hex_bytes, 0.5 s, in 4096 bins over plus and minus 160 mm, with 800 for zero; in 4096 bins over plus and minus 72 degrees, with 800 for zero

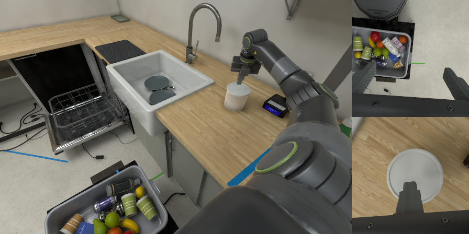R 297 422 673, 6 97 23, 97 0 -25, 0. L -410 315 -69, 0 100 0, -80 0 -60, 110. Camera 575, 0 70 72, 100 0 0

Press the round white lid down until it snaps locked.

80A816803800800800A2E7F9806803800800800000
